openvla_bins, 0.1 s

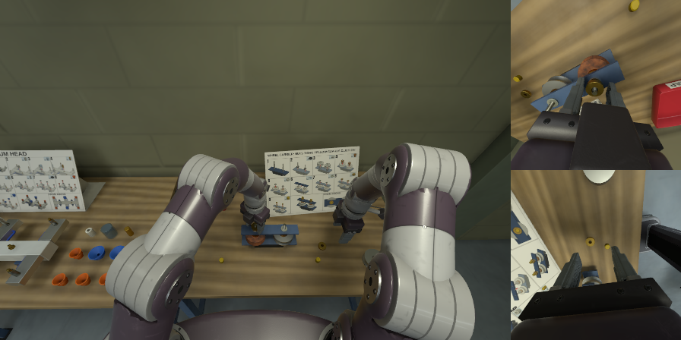R 297 214 737, 0 71 70, 1 70 -71, 56. L -1 211 799, 0 71 70, -79 -43 44, 43. Base. Camera 836, 0 -72 -70

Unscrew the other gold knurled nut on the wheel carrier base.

128 128 128 128 128 128 152 128 128 128 127 128 128 117 128 128 128
